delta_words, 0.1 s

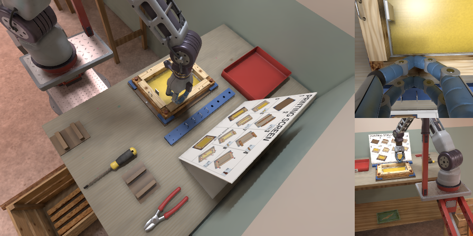R 61 607 385, 0 100 0, 76 0 65, 0, tips 18 -3 146, 18 5 147, -18 4 145, -18 -5 145. Base. Camera 1505, 9 90 43, 100 -10 0

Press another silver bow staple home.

R left 1 down 8 tipaway 0t500532477i500455462m500458465r500542465 B500500500
